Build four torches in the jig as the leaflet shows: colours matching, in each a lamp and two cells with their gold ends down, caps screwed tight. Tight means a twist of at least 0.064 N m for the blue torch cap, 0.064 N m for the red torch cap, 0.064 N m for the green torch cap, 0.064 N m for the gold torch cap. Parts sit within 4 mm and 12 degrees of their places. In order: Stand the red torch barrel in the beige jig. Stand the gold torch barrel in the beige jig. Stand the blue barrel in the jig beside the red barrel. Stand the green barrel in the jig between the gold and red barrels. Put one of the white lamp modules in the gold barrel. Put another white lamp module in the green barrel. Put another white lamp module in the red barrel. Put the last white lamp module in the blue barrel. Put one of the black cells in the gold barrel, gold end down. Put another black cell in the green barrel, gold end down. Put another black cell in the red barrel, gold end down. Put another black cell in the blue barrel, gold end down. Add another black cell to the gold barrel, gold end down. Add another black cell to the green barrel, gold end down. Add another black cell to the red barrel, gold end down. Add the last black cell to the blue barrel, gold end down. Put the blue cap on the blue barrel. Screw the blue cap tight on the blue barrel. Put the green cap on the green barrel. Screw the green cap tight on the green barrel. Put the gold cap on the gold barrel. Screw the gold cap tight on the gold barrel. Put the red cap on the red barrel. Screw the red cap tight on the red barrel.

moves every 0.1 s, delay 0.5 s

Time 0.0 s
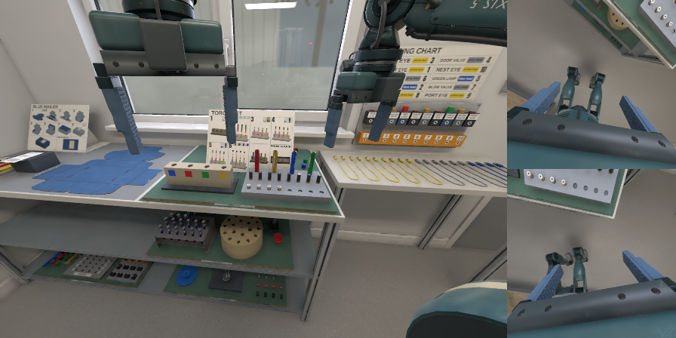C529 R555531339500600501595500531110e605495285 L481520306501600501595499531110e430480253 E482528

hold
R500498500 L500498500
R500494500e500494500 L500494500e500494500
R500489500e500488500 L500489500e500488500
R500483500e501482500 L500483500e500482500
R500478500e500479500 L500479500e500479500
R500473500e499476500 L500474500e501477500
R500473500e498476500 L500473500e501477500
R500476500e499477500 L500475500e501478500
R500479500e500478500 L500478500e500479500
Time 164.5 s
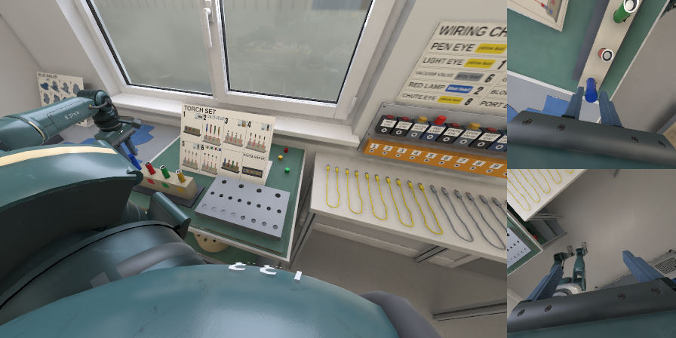C545 R624525250500600501579500439110e607489179 L385606376500600500495500400029e391544301 E538544

L500500500500461501500
L500500501501483500500
L500501500
L500500500500500500487
hold
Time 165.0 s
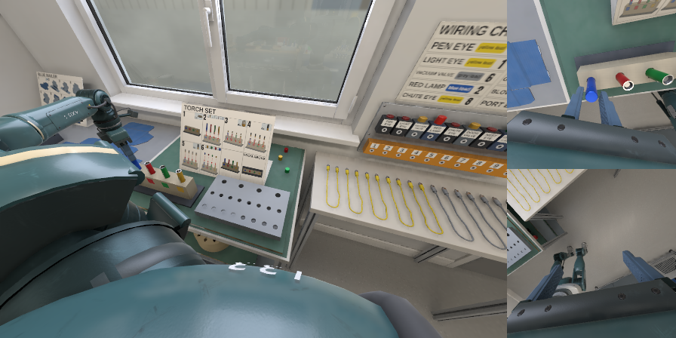C545 R624524250500600501579500439110e607489179 L385606376500600500583500445029e391544302 E538544

L500500500
hold
hold
L500500500500501500494
hold
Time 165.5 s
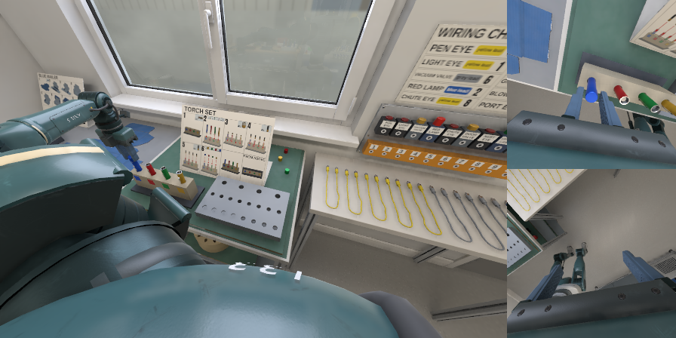C545 R624526250500600501579500439110e608490178 L385608376500600500597500477021e391547301 E538544

hold
L500500500500522499500
L500500500500545499500
L500500500500556499500e500500500
L500500500500557500500
L500500500500557500500
L500500500499557499500e501501501
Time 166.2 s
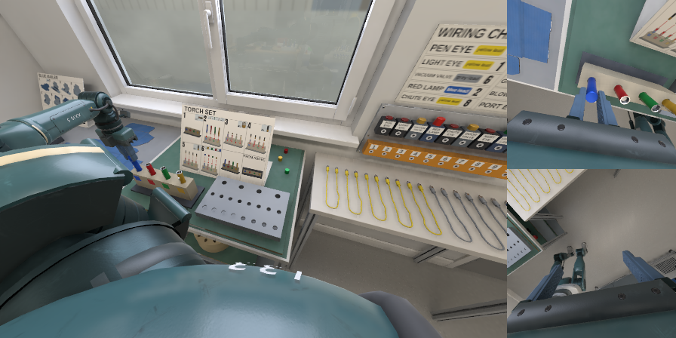C545 R624526250500600501579500439110e608490178 L385608376500600500597500474020e391546301 E538544

L500500500499557499500
L500500499499557500500
L501500499500558500500e499499500
L500500499499557499500
L500500499499557499500
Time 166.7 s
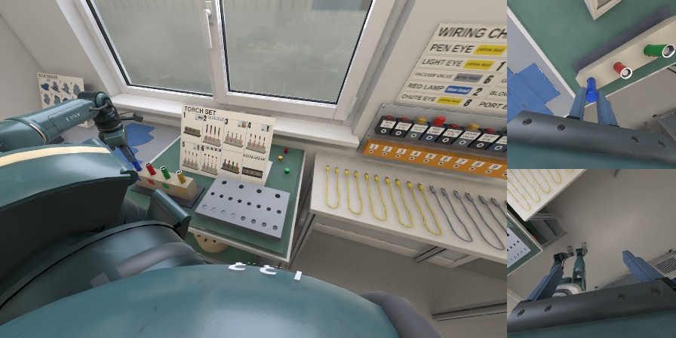C545 R624526250500600501579500439110e607490178 L385607376500600501530501405020e391546301 E538544

L500500499499557500500e500500499
L500500499500557500500
L500500500499557499500
L500500500499557499500e501500500
L500500500499557500500
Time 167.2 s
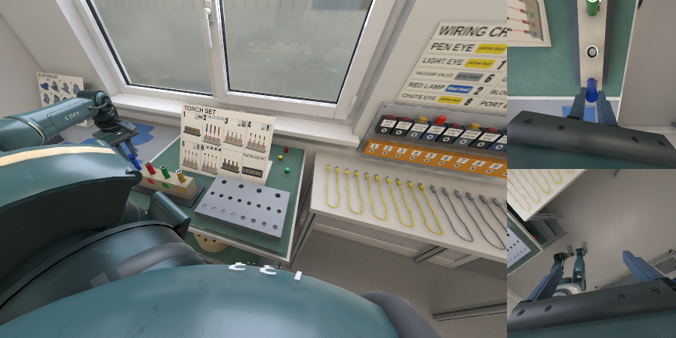C545 R624525250500600501579500439110e607489179 L385606376500600500434500425020e391544301 E538544

L500499499500557500500
L500499499500555500500e500502501
L500499499499542500500
L500500500499528500500
L500500500499521500500
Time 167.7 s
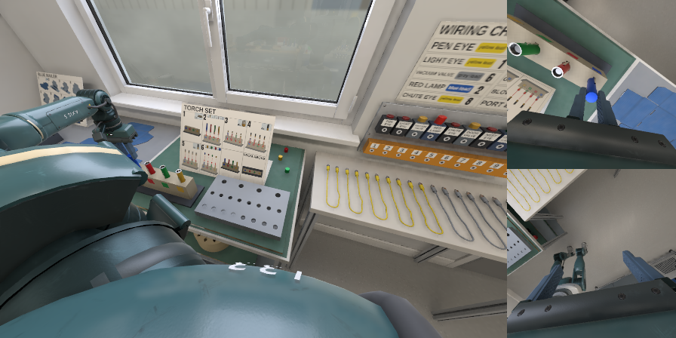C545 R624525250500600501579500439110e607489179 L385606376500600500402500518020e391544301 E538544

L500500500499519499500
L500500499500519499500
L500499499500521500500
L500499499499533500500e500501499
L500499500499547500500
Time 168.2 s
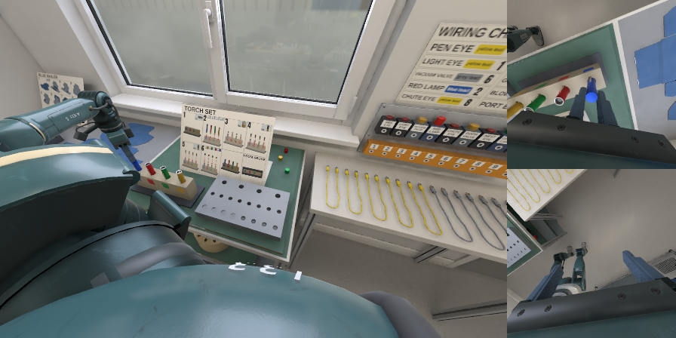C545 R624526250500600501579500439110e607490178 L385607376500600500441500581020e391545301 E538544

L500500500499555500500
L500500500499557499500e501500500
L500500500499558499500
L500500499499558500500
L500500499500557500500e500501500
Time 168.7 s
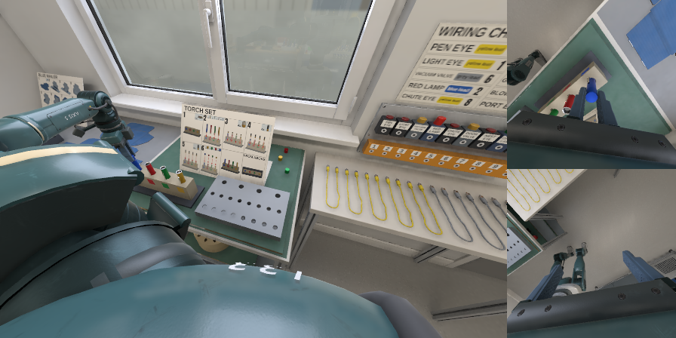C545 R624525250500600501579500439110e607489179 L385606376500600500485500599020e391544301 E538544

L500500499500553500500
L499499500499535500500
hold
L500499500
L500500500500500500500
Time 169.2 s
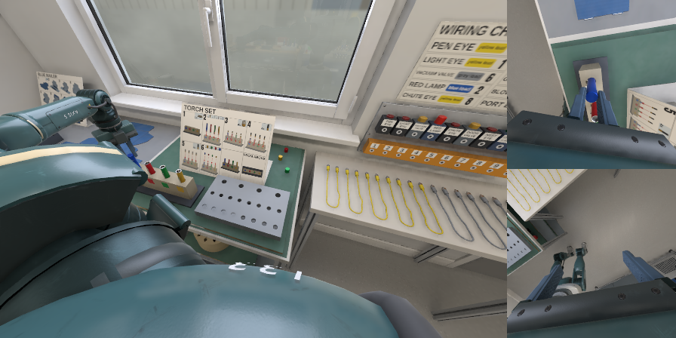C545 R624525250500600501579500439110e607489179 L385606376500600500577500564020e391544301 E538544

hold
hold
L500500500500500500510
L500499500500500500509
hold
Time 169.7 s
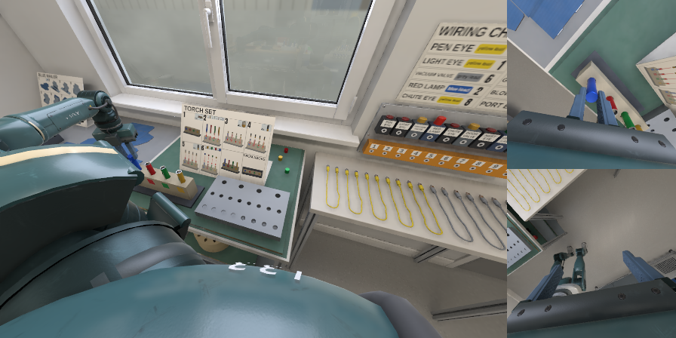C545 R624525250500600501579500439110e607489178 L385607376500600500596500528020e391544301 E538544

hold
L500501499500496500500
L500501499500477500500
L500500500500456500500e500501499
L500500501500446501500
L500500500500443501500e500502500
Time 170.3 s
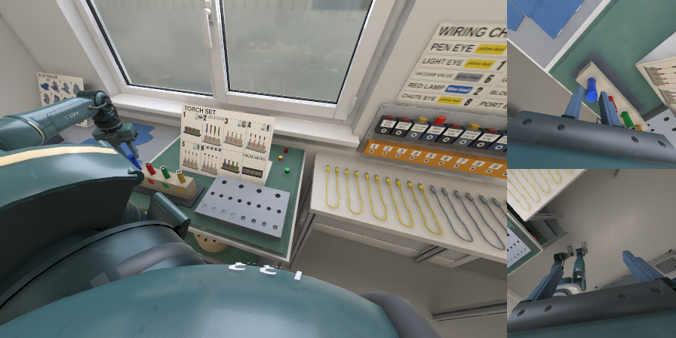C545 R624525250500600501579500439110e607489179 L385607376500600500596500528029e391544301 E538544

L500500500500443500500
L500499500500443500500
L500500500500443500500e501501501
L501500500500443501500
L501500500501442501500
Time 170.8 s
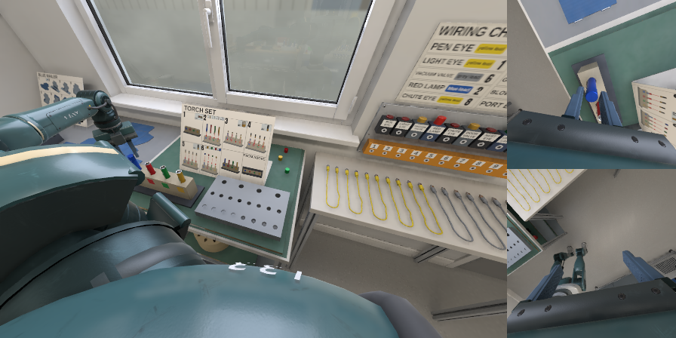C545 R624525250500600501579500439110e607489179 L385607376500600500570500572029e391544301 E538544

L500501500500443501500e500503499
L500500500501443500500
L500500500500443500500
L500500500500443500500
L500500500500443501500e500500499
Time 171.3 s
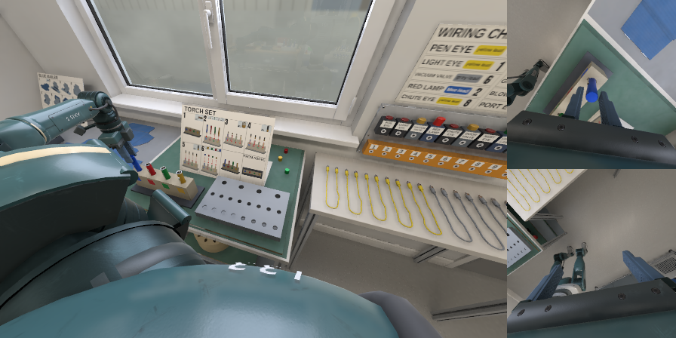C544 R624526250501600501579500439110e608490178 L385608376500600500464500593029e391545302 E538544

L500500500500443501500
L500499500500443501500e500502498
L500499500500443500500
L500500500500443500500
L500501500500443501500e500501499
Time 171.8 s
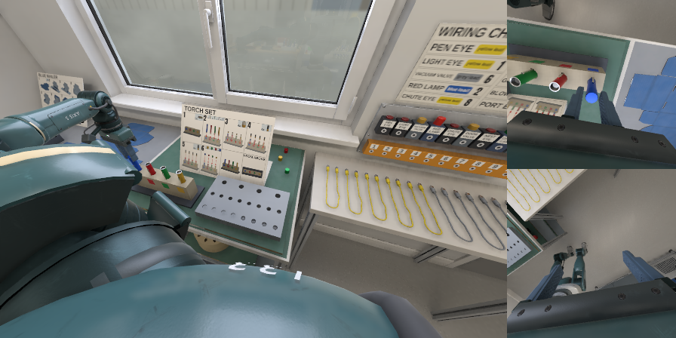C545 R624526250500600501579500439110e607490179 L385607376500600500402500518029e391545302 E538544

L500500500500443501500
L500500500500443501500
L500500500500442501500e501502501
L500500500500442500500
L500500501501443500500
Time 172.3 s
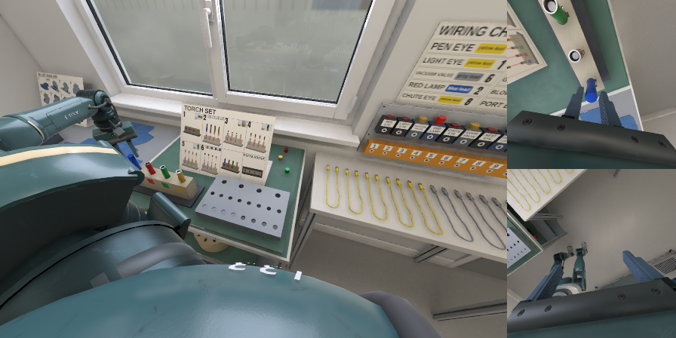C545 R624525250500600501579500439110e607489179 L385606376501600500426500432029e391544302 E538544

L499501500500443501500e500501499
L501500500500443501500
L500500500500443500500
L500500500500447500500e500500498
L500500500500466500500
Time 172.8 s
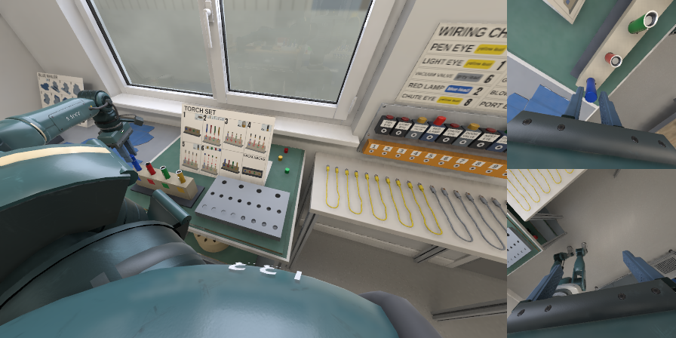C545 R624525250501600501579500439110e607489178 L385607376500600500521500402029e391546301 E538544

L500500500500486500500
hold
L500500500500500500487
hold
hold
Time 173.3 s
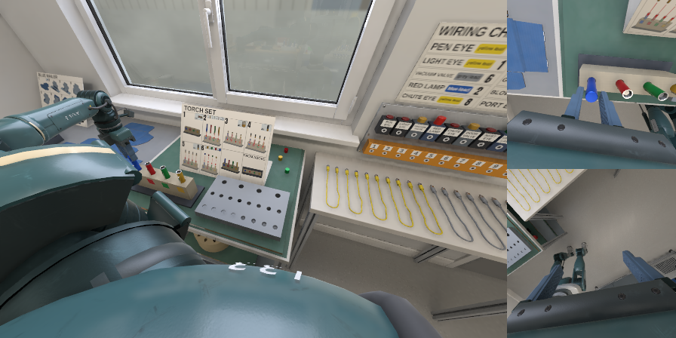C545 R624525250500600501579500439110e607489179 L385607376500600500596500472029e391545301 E538544

hold
hold
L500500500500500500494
hold
hold
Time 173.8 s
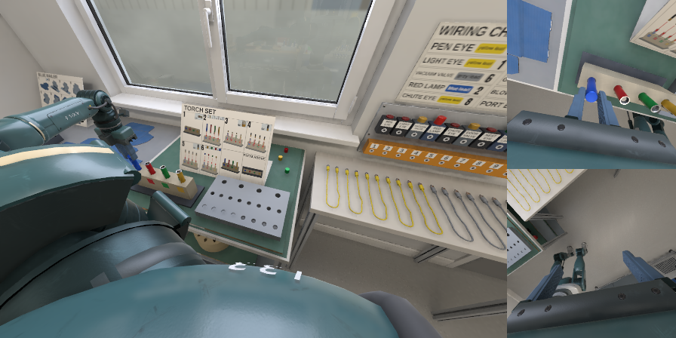C545 R624525250500600501579500439110e607489179 L385606376500600500597500477021e391545301 E538544

L500500500500523500500
L500500500500546500500e500501499
L500500500500556500500
L500500500500557499500
L500500500500558500500e500501501
L500500500500557500500
L500500500500557500500
L500499500499558500500e501501501
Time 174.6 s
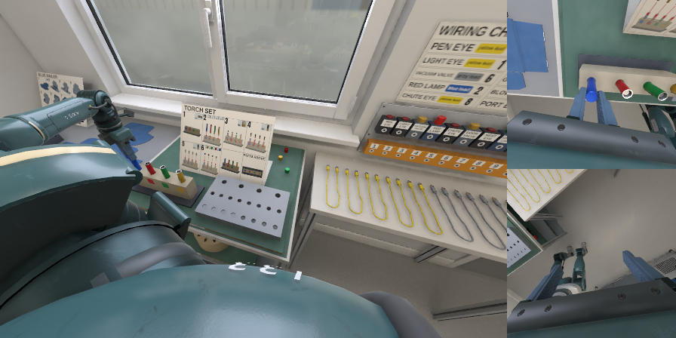C545 R624525250500600501579500439110e607489179 L385607376500600500585500448020e391545301 E538544

L500499500499557500500
L500500499499557499500
L500500499500557499500
L500500499500557499500e499500500
L500500499499557500500
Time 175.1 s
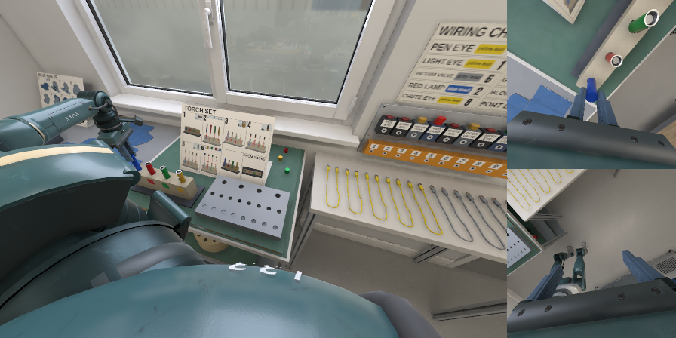C545 R624525250500600501579500439110e607489178 L385607376500600500489500401020e391545301 E538544

L500499500499557500500e501502501
L500499500499557500500
L500499500500557499500
L500500499500557500500e500502501
L500500499500555500500
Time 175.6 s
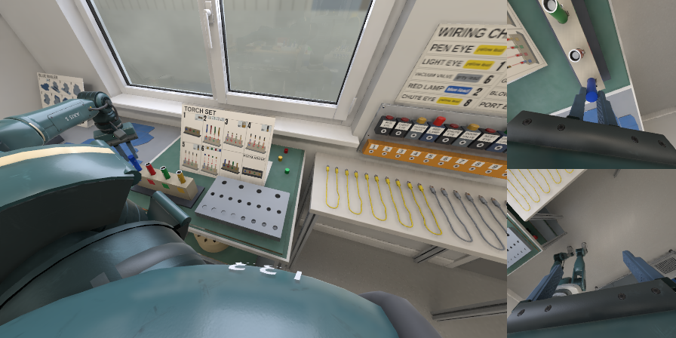C545 R624525250500600501579500439110e607489179 L385606376500600501409501458020e391544301 E538544

L500500500499542500500
L500500499499529500500
L500499500499521500500
L500499499500519499500
L500499500500518499500
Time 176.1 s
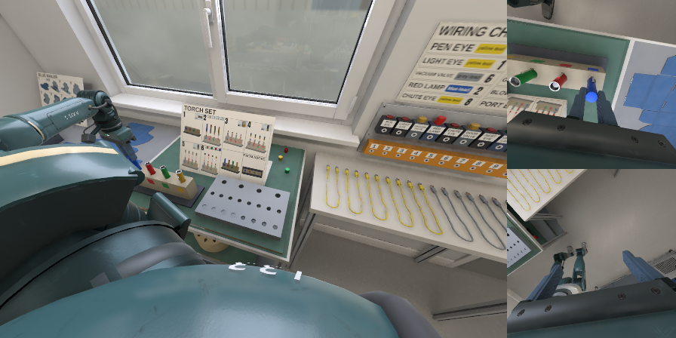C545 R624526250500600501579500439110e607489178 L385607376500600500417500555020e391545301 E538544

L500500500499521500500e501503501
L500500500499534500500
L500500499499548500500
L500499499500555499500
L500499499499557499500e500500499
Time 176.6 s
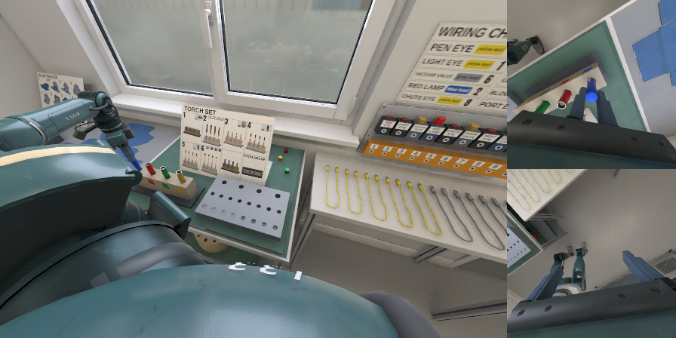C545 R624526250500600501579500439110e607490178 L385607376500600500450500586020e391545301 E538544

L500499500499557500500
L500500500499557500500
L500500500499557500500e501500500
L500500499499553500500
L500500500500535500500
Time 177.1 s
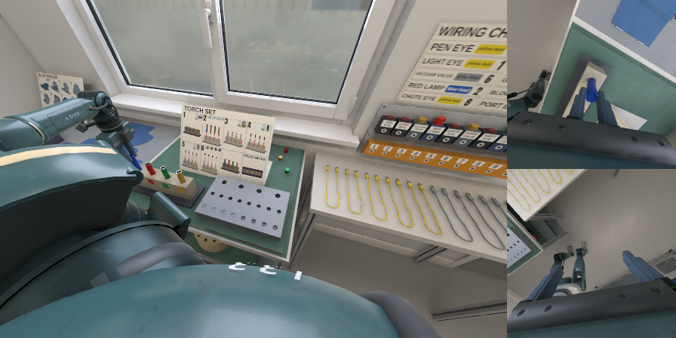C545 R624525250500600501579500439110e607489178 L385607376500600501515499599020e391544301 E538544

hold
hold
hold
L500499500499500500510
L500499500500500500509
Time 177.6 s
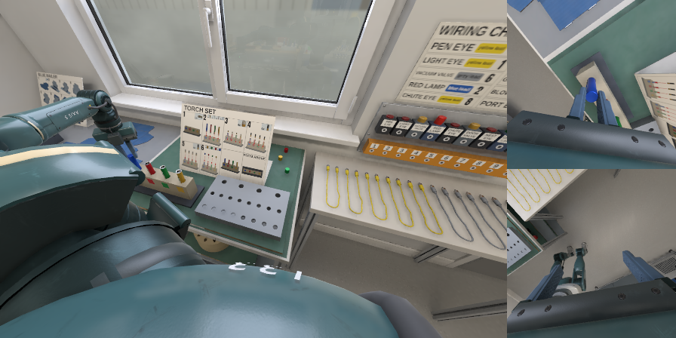C545 R624525250501600501579500439110e607489179 L385606376500600500592500540020e391544301 E538544

L500500499500500500500
hold
L500500500500489500500
L500500501500469500500e501502502
L500500500500454500500
